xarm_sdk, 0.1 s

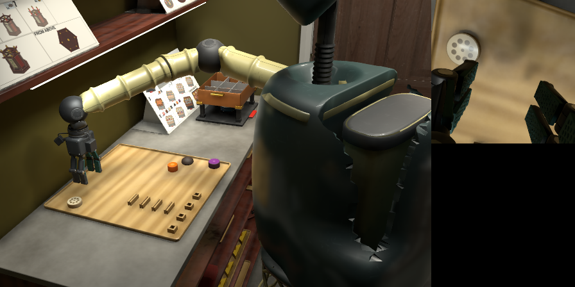R 703 338 92, -1 0 -100, 46 -89 0, 66. Base. Camera -477 794 828, 66 -58 -47, -67 -74 -3
arm.set_servo_cartesian([702.5, 338.3, 92.5, -179.9, 0.5, 27.2])
arm.set_gripper_position(499)
base.move(0.0, 0.0, 0.0)

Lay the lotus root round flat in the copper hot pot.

arm.set_servo_cartesian([692.3, 381.7, 78.2, -179.7, 0.1, 27.2])
